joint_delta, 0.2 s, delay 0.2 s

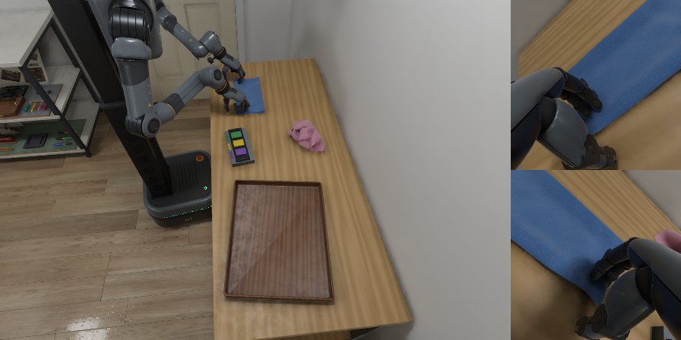R joints -14 26 -48 116 -19 -69 59, 371 -104 22, -10 1 -100, 99 -9 -10, 53, tips 17 12 124, 27 82 125, 6 81 125, -13 40 67. L joints 3 44 -58 117 -2 -61 59, 403 107 22, -9 2 -100, -97 21 9, 52, tips 17 -13 124, 27 -82 125, 6 -81 124, -13 -40 67. Torso joints 766. Base. Camera 209 -1118 953, 14 57 -81, 97 -25 -1

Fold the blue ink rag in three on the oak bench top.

R468513478518466505522499t500500500i500500499m500500501r500500500 L460519495528466505513501t500500500i500500500m500500500r500500500 B500500500
